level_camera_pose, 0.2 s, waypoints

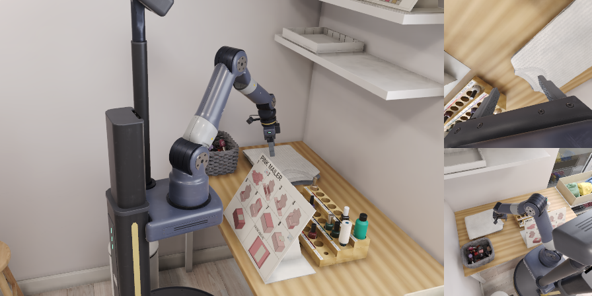R 259 844 1756, 22 98 3, 10 -5 99, 85. Base. Camera 1034, 2 44 90, 100 -4 0
R565711689522598503510495599085 B500500500

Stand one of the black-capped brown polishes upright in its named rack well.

R555711697516599505504494600087
